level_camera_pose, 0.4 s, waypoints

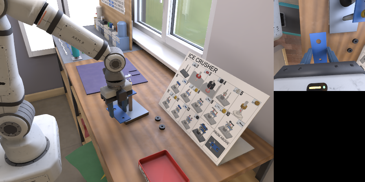R -75 517 653, 1 100 0, 82 -1 57, 47. Camera 643, 0 54 84, 100 0 0
R481629413501600500582499557047

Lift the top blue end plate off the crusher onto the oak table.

R481651409501600500582499557037
